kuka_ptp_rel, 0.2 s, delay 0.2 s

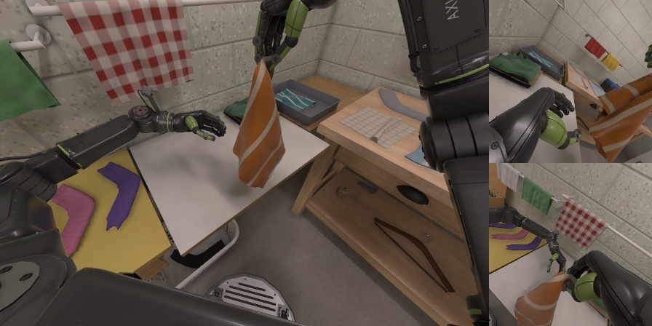R joints 97 11 -42 77 -87 94 -172, 452 47 385, -11 19 -97, 40 91 13, 0, tips 18 44 122, 22 58 126, 5 58 125, -12 52 122, -27 54 109. L joints 60 65 -63 90 152 -51 1, 487 188 176, -35 -90 -26, -93 36 0, 37, tips 15 -21 124, 21 -73 125, 4 -73 125, -12 -73 122, -27 -75 109. Torso joints 348. Base. Head 12 48. Camera 101 19 495, 65 14 -74, 21 -98 0

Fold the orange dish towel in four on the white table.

R: PTP_REL {A1 0.01, A2 -0.02, A3 -0.05, A4 -0.09, A5 0.01, A6 -0.03, A7 -0.07}
L: PTP_REL {A1 0.01, A2 -0.05, A3 -0.02, A4 -0.10, A5 0.01, A6 -0.05, A7 -0.03}
L: GRIP(36.8)
